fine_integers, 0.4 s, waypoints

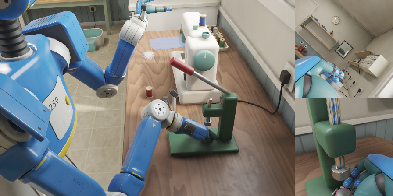R 577 86 38, 48 51 -71, 73 -68 0, 12, tips 18 27 107, 18 66 108, 6 44 74. L 428 478 379, 82 57 5, 57 -80 -18, 96, tips 15 12 123, 21 -106 124, 4 -106 125. Camera 419 -664 716, -5 82 -57, 100 2 -5
57733,8620,3795,-24337,-10532,-10092,1237,1796,2746,10661,1785,6611,10773,607,4355,7431,42798,47789,37942,-18057,-3927,-18006,9600,1512,1192,12311,2121,-10561,12426,403,-10614,12531

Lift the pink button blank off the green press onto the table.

57761,8596,3618,-24354,-10533,-10067,866,1771,2931,10481,1843,6194,10584,609,4355,7131,42840,47788,37930,-18046,-3921,-18008,9600,1512,1192,12312,2121,-10561,12426,403,-10614,12531
